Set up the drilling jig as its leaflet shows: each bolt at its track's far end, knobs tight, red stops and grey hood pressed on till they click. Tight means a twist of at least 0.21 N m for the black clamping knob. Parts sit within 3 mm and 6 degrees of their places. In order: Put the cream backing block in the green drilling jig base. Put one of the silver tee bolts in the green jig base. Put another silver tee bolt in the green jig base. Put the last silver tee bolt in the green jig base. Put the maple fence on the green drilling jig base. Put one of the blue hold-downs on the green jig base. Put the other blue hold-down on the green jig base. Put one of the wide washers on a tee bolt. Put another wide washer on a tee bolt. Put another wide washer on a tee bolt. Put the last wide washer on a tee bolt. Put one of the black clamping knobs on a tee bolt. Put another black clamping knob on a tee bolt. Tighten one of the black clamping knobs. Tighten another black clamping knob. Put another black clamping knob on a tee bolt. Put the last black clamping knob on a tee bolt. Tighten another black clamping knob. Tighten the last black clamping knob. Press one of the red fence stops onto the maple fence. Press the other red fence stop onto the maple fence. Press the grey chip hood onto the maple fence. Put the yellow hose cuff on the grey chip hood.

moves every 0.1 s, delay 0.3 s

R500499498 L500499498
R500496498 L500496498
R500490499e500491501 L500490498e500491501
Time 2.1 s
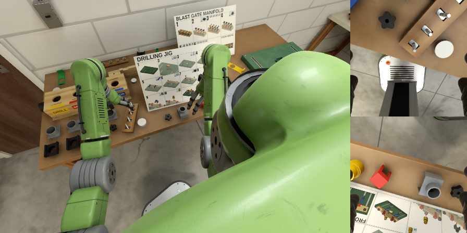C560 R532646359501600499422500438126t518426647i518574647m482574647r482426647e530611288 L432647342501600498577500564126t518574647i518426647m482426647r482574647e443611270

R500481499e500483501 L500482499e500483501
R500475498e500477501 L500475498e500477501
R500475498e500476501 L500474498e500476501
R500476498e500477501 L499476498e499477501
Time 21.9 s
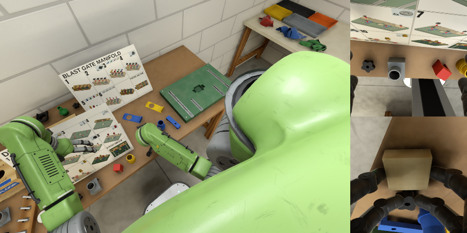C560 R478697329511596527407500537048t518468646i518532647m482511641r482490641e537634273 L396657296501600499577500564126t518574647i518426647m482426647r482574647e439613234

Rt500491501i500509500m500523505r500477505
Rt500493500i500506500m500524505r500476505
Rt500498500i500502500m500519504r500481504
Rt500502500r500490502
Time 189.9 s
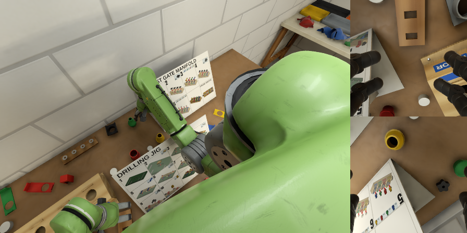C559 R470656342500600499401500511126t519426647i518573647m482574646r482426646e518620290 L441665246501600502401501483069t518548646i518462640m482462640r482538641e465618174

L491504500500511501500t500489489i500504500m500505500r500496500
Lt500490493i500503500r500497500e500521504
Lt500492497e499522502
Lt500503502i500503499m500503499r500496499e498521501
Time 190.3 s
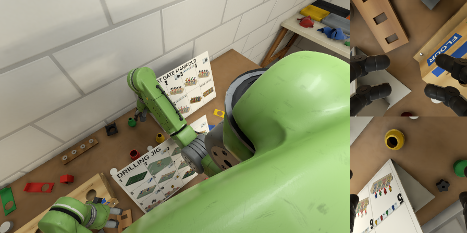C559 R470656342500600499401500511126t519426647i518573647m482574646r482426646e518620290 L433669246501600502402501518046t518535635i518473631m482473631r482526631e473619181

Lt500498498i500508497m500508497r500492497e499521502
L500503500t500499499i500501500m500502500r500499500
Lt500493497i500506498m500505498r500496498
L501501499t500497500i500496501m500496501r500504501 B500501500
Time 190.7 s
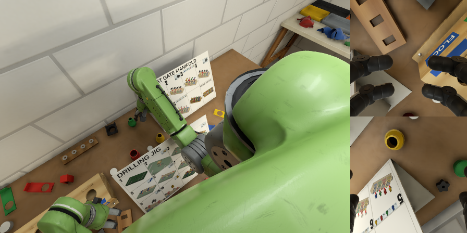C559 R470656342500600499401500511126t519426647i518573647m482574646r482426646e518620290 L433669246501600502402501520035t518529632i518478630m482478630r482521630e473619182

L501499499i500497501m500496501r500504501 B499509501
B496523502
Li500498501 B493536503
B492541504
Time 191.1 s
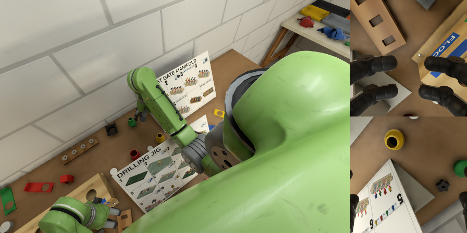C560 R470656342500600499401500511126t519426647i518573647m482574646r482426646e518620290 L433670246501600502402500520028t518523630i518479629m482479629r482521629e473619182

B494537504
L498500498501501500500 B496526503
L503499504
hold
